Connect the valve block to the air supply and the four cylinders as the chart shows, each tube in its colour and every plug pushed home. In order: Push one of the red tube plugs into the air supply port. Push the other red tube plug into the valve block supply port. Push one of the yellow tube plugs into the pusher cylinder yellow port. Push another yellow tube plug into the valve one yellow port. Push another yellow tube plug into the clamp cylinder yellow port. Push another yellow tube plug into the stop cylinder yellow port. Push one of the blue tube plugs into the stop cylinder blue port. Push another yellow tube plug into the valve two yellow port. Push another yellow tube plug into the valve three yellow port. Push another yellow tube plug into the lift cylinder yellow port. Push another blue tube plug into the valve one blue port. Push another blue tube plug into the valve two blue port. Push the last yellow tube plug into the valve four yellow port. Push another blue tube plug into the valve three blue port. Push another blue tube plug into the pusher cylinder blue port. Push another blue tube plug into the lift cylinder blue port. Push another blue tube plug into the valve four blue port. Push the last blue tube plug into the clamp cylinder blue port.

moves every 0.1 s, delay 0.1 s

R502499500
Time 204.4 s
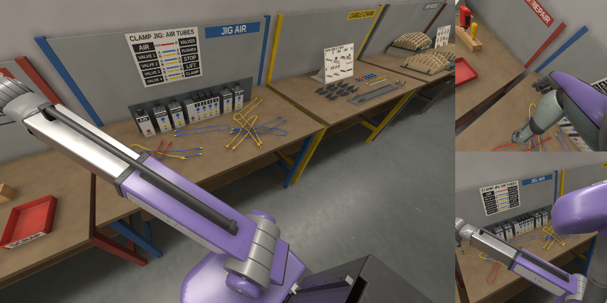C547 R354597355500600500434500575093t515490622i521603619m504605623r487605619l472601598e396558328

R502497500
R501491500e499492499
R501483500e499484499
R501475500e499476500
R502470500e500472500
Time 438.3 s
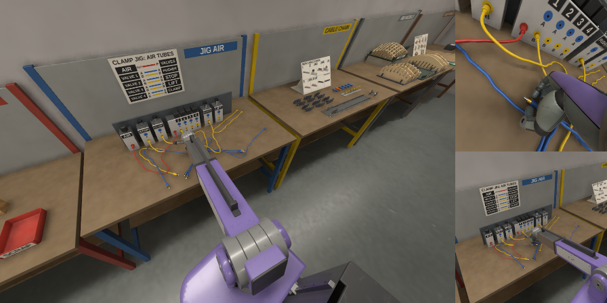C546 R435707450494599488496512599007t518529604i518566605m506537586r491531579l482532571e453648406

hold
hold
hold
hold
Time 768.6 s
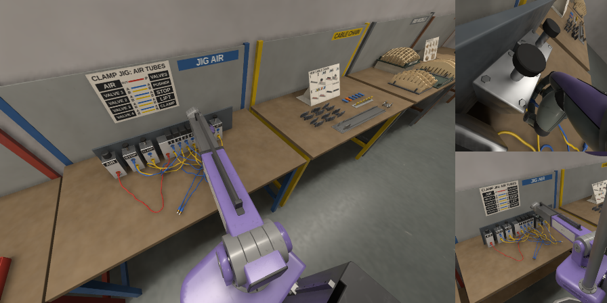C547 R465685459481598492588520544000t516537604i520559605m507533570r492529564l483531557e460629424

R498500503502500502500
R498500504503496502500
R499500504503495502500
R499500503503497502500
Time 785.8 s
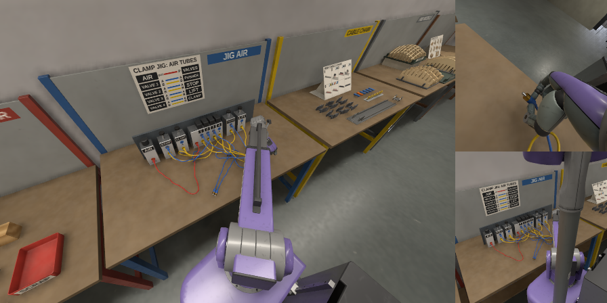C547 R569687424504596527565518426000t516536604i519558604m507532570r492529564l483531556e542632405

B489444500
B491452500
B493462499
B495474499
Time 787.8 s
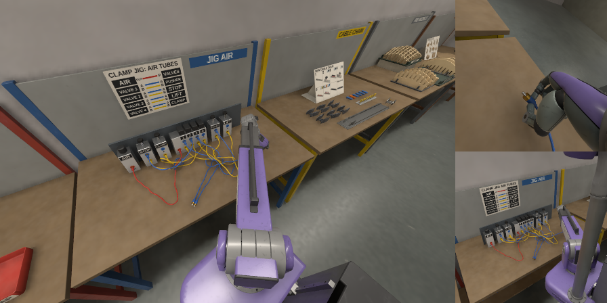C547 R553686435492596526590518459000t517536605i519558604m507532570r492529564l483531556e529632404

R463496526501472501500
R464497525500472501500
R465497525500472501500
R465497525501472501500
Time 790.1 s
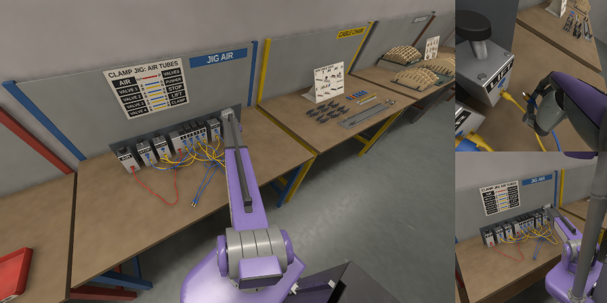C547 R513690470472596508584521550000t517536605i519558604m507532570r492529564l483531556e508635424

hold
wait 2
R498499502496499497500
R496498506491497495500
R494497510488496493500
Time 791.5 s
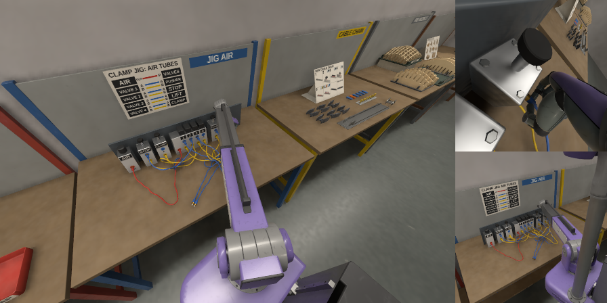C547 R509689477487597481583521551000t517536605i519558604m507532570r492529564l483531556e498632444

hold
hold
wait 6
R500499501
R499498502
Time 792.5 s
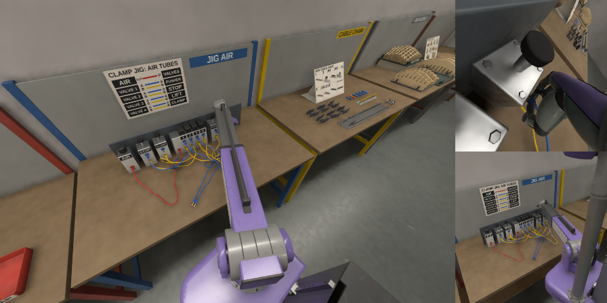C547 R509689477487597481583521551000t517536605i519558604m507532570r492529564l483531556e498633444

R499498504
R498498504
R498499504
R497499504
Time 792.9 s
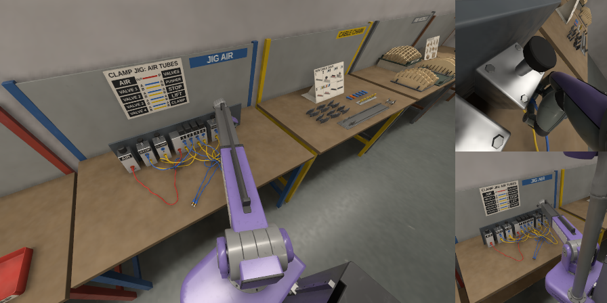C547 R509689478487597481583521551000t516536604i519558604m507532570r492529564l483531556e498633446

hold
R498499502
hold
hold
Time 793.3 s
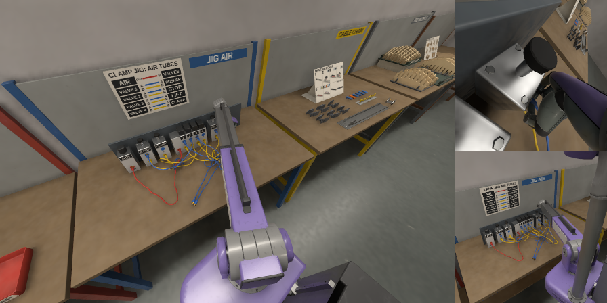C547 R508689479487597481583521551000t516536604i519558604m507532570r492529564l483531556e497633446

hold
R499498500
R500498497t506517489
hold
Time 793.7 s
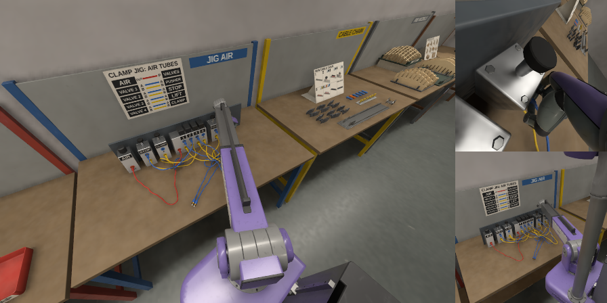C547 R509689479487597481583521551000t517536604i519558604m507532570r492529564l483531556e497632446

R499499497
hold
R499499499
hold
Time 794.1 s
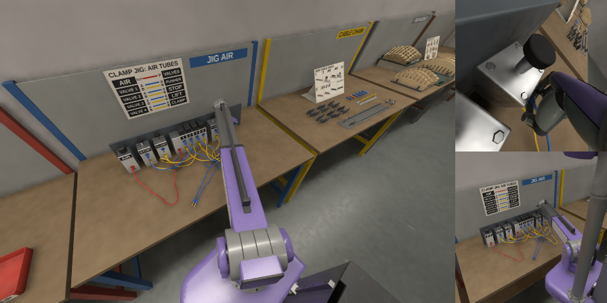C547 R509689478487597481583521551000t519536605i519558604m507532570r492529564l483531556e498632445

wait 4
R499499500
hold
R498499501
R498499502
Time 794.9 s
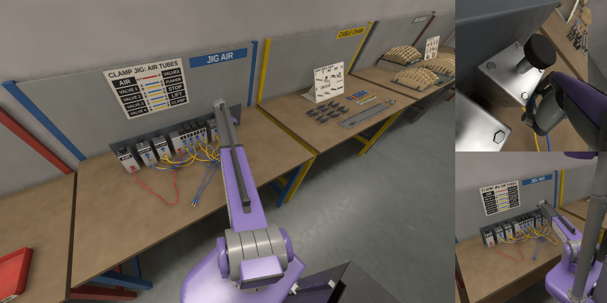C547 R508689478487597481583521551000t519536605i519558604m507532570r492529564l483531556e497632445

hold
R498499502
Rt502517489
R498499502
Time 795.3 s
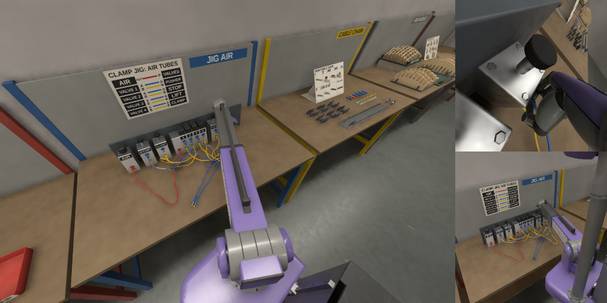C547 R508689478487597481583521551000t519536605i519558604m507532570r492529564l483531556e497633445

hold
hold
hold
hold
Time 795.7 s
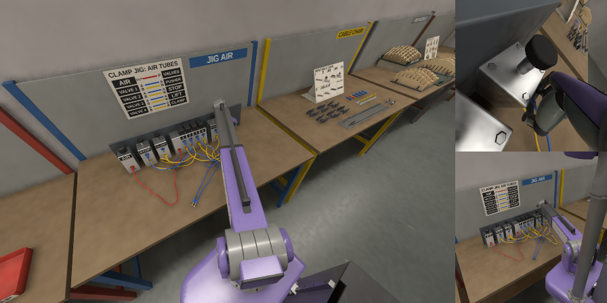C547 R508689478487597481583521551000t518536604i519558604m507532570r492529564l483531556e497633446

hold
R500498500
R501498498
R500498498
R499498498
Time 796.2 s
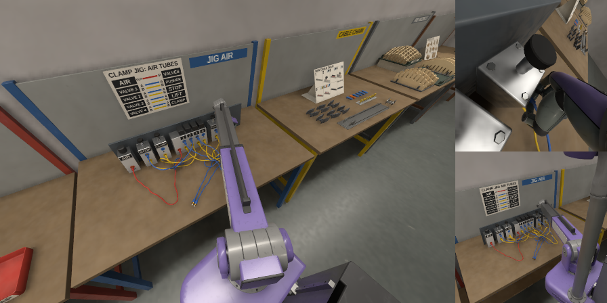C547 R508689478487597481583521551000t519536604i519558604m507532570r492529564l483531556e497632445

hold
R500498499
hold
hold
hold
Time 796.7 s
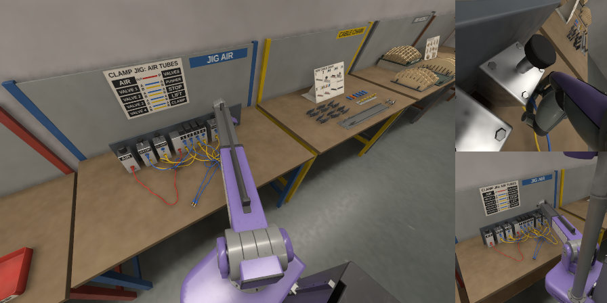C547 R508689478487597481583521551000t519536604i519558604m507532570r492529564l483531556e497632445

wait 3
R501499500
R501499501
R500499503
R498498503t501517489i504484488
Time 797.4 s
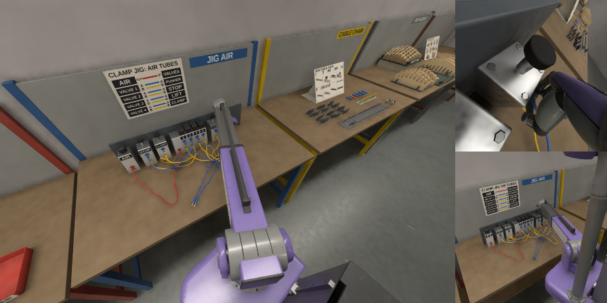C547 R508689478487597481583521551000t519536604i519558604m507532570r492529564l483531556e497632445

R498498504
hold
R498499502
hold
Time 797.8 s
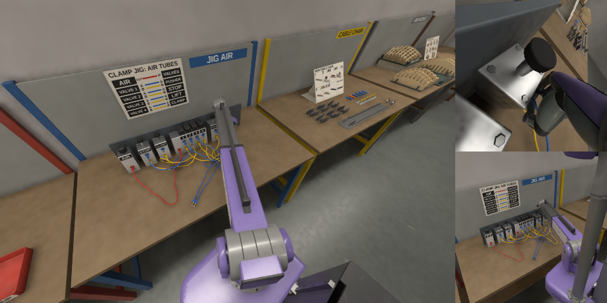C547 R508689479487597481583521551000t517536604i519558604m507532570r492529564l483531556e497632446

hold
R498498502
hold
hold
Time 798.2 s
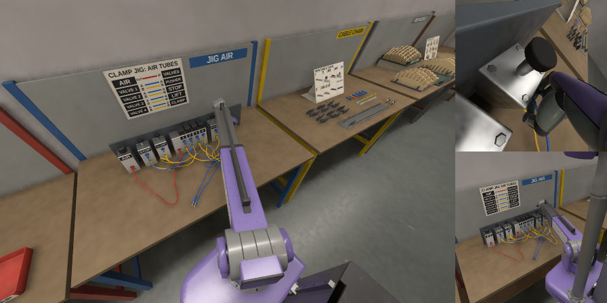C547 R508689479487597481583521551000t517536604i519558604m507532570r492529564l483531556e497632446

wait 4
R499499499
R501499497
R501501496
R501502497
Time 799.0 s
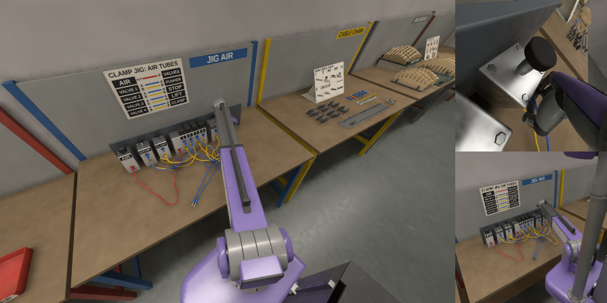C547 R508689478487597481583521551000t518536604i519558604m507532570r492529564l483531556e497632445

R500502498
R500501499
hold
hold
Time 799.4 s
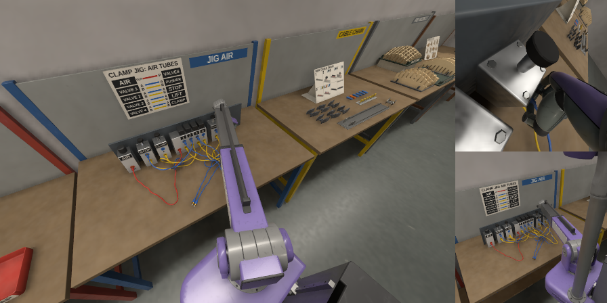C547 R508690478487597481583521551000t518536604i519558604m507532570r492529564l483531556e497633445

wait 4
R501498500
hold
R501498501
R499498502
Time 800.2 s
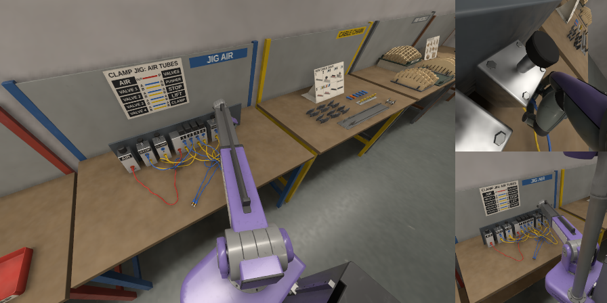C547 R508690478487597481583521551000t518536604i519558604m507532570r492529564l483531556e497633445

R498498504
R497498504
R498499504
hold
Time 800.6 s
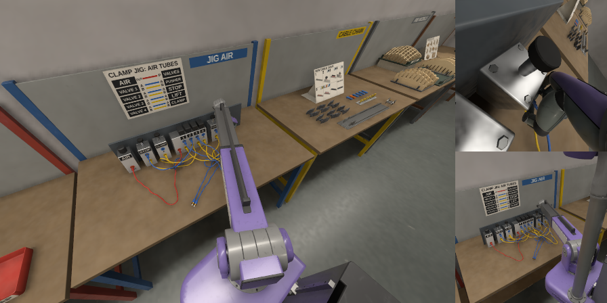C547 R508690479487597481583521551000t517536604i519558604m507532570r492529564l483531556e497633446

hold
R498498502
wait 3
R497498503
R497498503499499500500
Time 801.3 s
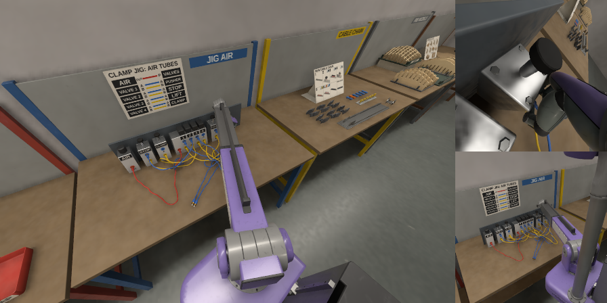C547 R508690479487597481583521551000t517536604i519558604m507532570r492529564l483531556e497633447

R497497504497499499500
R496497504497500498500
R496498503499502499500
R496499503501502500500
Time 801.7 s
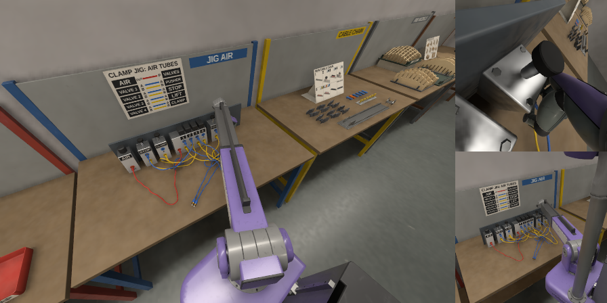C547 R507689480488597478584521550000t516536604i519558604m507532570r492529564l483531556e496633449

R497500503502499501500
R497500504503496502500
R497500504503494502500
R497500505503496502500
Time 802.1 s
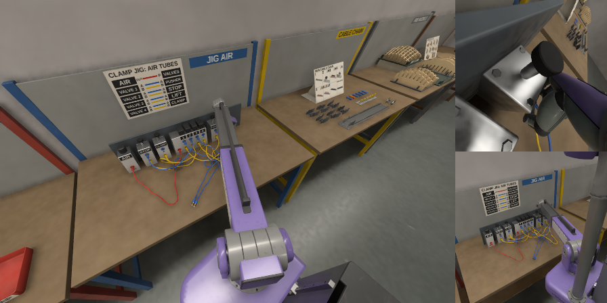C547 R507690480487597481583521551000t516536604i519558604m507532570r492529564l483531556e497633447

R496500504502500501500
R496500504501502500500
R496499504498501499500t504516490i504484487
R496498504497500498500
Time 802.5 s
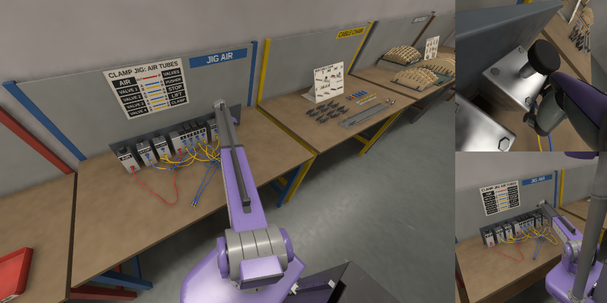C547 R507690481485598483583521552000t516536604i519558604m507532570r492529564l483531556e497633447

hold
R496499504t504517489i504484488
hold
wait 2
R495500505
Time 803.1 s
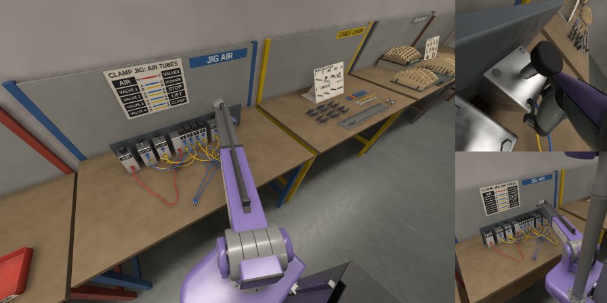C547 R507690480487597481583521551000t516536604i519558604m507532570r492529564l483531556e496633448

R495500505501499500500
R495501504503499502500
R496501504503498502500
R497501505501496501500
R496500505498496499500
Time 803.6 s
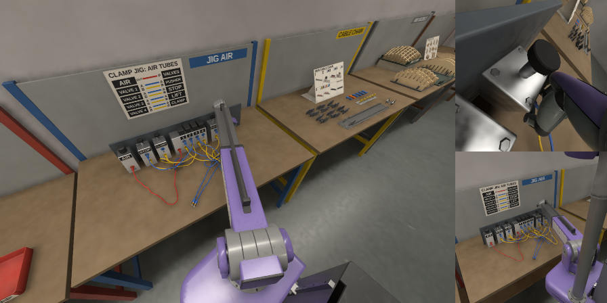C547 R507690481485598484582521553000t516536604i519558604m507532570r492529564l483531556e497633446

R495499505497499498500
R495499505496503497500
R494499504496505497500
R494498504495503497500
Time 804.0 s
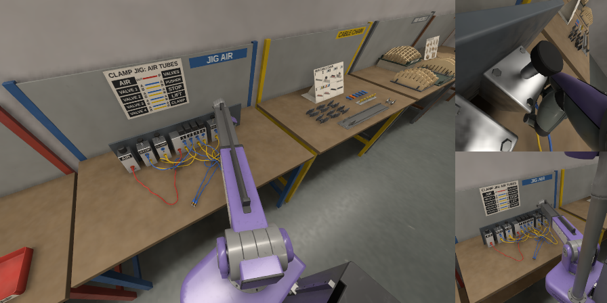C547 R507690481487597481584521549000t516536604i519558604m507532570r492529564l483531556e496633449

R495498505496498498500
R496499505498495499500
R496501505501496501500
R496501505502498501500
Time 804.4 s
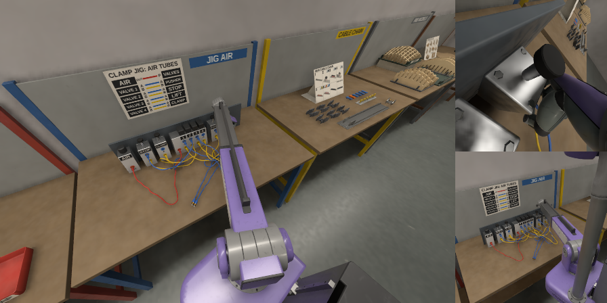C547 R507689481487597480584521550000t516536604i519558604m507532570r492529564l483531556e495633449

R496501504
hold
R496501504499498500500
hold
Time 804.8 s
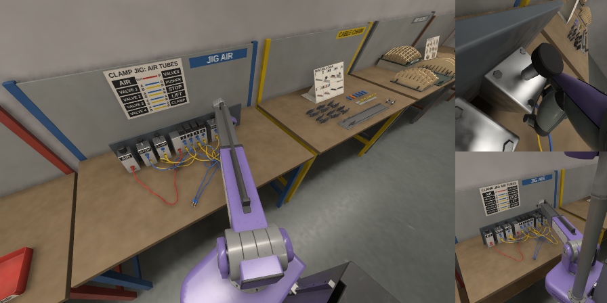C547 R507690481486597482584521551000t516536604i519558604m507532570r492529564l483531556e496633448

hold
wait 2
R495500504498499499500
R495500505496499498500
R495499505494499497500
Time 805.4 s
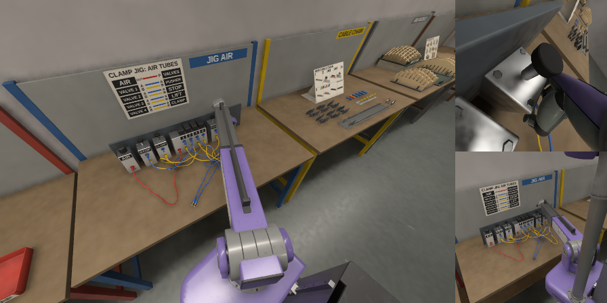C547 R507689481487597481584521550000t516536604i519558604m507532570r492529564l483531556e496633449

R494500505495501497500
R494501504498503499500
R495502504501500501500
R496502504502495502500
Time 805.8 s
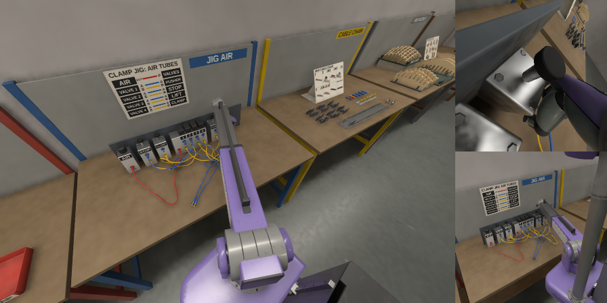C547 R506689481487597481586521547000t516536604i519558604m507532570r492529564l483531556e495633450

R497502505502491502500
R497503505503491502500
R496503505503496501500
R494503505502502501500
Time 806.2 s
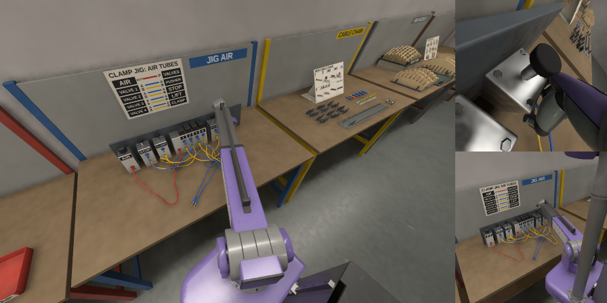C547 R507690482485598485581521554000t516536604i519558604m507532570r492529564l483531556e497633447

R494502505498503499500
R495501504495501497500
R495500505
R495501505496498498500
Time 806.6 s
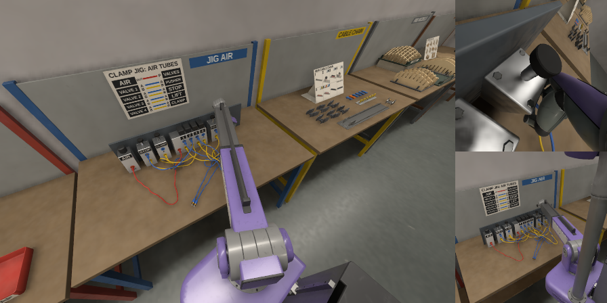C547 R507689482486598483584521551000t516536604i519558604m507532570r492529564l483531556e496633448

hold
hold
hold
R498501500
R501501496
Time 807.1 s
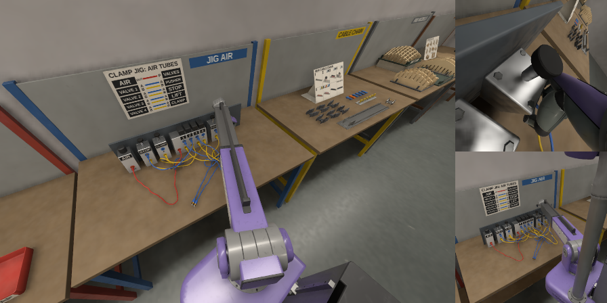C547 R507689481486597483584521551000t516536604i519558604m507532570r492529564l483531556e496633448

R501501495
hold
hold
hold
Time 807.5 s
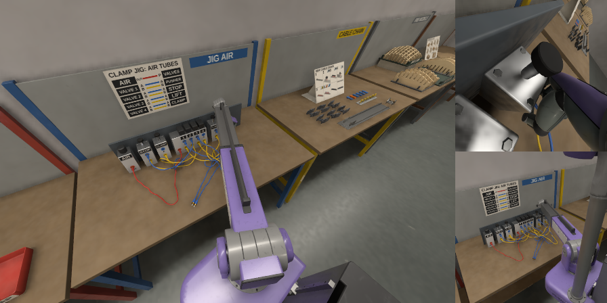C547 R507690480486597481583522551000t518536604i519558604m507532570r492529564l483531556e497633447

R500499499500500500500
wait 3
R501499498t500511494i502490494r500500499
R501500497t500502499i500498499r500500499
R502500497t500499500i500501500r499500500l499500500
